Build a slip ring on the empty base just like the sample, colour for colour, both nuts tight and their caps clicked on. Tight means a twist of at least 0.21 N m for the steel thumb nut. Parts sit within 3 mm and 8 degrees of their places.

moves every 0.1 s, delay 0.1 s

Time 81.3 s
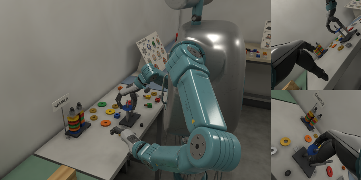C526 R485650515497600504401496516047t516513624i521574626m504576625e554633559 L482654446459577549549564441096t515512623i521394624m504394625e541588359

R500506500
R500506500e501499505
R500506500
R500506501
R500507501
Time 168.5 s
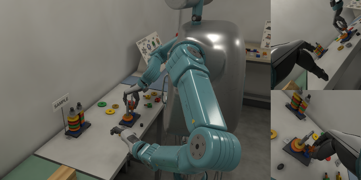C526 R491655528500600500408500540022t516526625i521563625m505564625e532605589 L482654446459577549549564441096t515512623i521394624m504394625e541588359

Rt500506498i500497499m500498499
Rt500499500i500499500m500499500
Ri500501500m500501500
Rt500499500i500502500m500502500
Rt500499500i500503500m500503500
Rt500498500i500503500m500503500
Rt500495500i500506500m500506500
Rt500496499i500506500
Rt500498499m500504500
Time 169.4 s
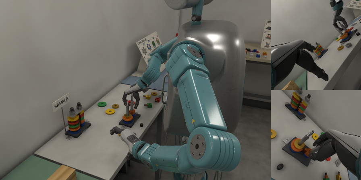C526 R491656528500600500408500540031t516523625i521568625m504568625e532605589 L482654446459577549549564441096t515512623i521394624m504394625e541588359

hold
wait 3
R500495500
R500489500
R500482500
R501476500
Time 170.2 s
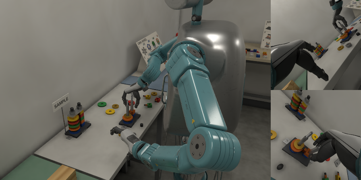C526 R491653528500600500408500539037t516521624i521572625m504572625e532604589 L482654446459577549549564441096t515512623i521394624m504394625e541588359

R501467499e489488500
R500462500
R494464504500496500500
R488471510500491499500
R482482516500486499500
